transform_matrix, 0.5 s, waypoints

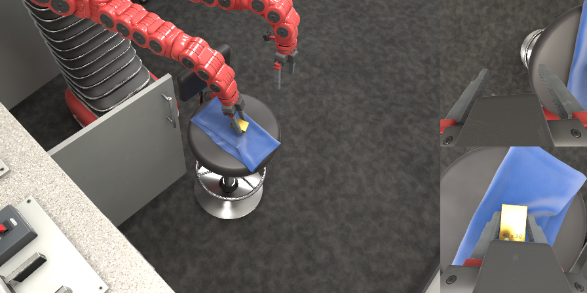R 747 93 632, 33 14 -93, 38 -93 0, 40. L 755 317 705, 17 1 -98, 9 -100 0, 80. Camera 1154 -474 1716, -32 36 -88, 72 69 2
right matrix: 0.863 0.379 0.333 0.747 0.353 -0.925 0.137 0.093 0.360 -0.001 -0.933 0.632; gripper: 0.040
left matrix: 0.981 0.085 0.174 0.755 0.084 -0.996 0.014 0.317 0.175 0.001 -0.985 0.705; gripper: 0.080

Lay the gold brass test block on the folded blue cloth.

right matrix: 0.863 0.380 0.333 0.747 0.354 -0.925 0.137 0.093 0.360 -0.001 -0.933 0.613; gripper: 0.030
left matrix: 0.981 0.086 0.175 0.755 0.085 -0.996 0.015 0.317 0.176 0.000 -0.984 0.705; gripper: 0.079
